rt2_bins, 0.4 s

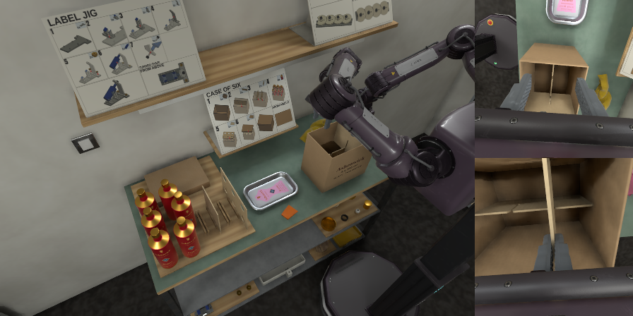R 468 -13 263, -1 -1 -100, 1 -100 1, 3. L 483 189 411, -1 0 -100, 100 1 -1, 60. Base. Camera -192 861 1214, 61 -27 -75, -44 -90 -4

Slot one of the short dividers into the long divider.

0 128 128 120 128 128 128 255 128 128 128 128 128 128 115 128 128 128
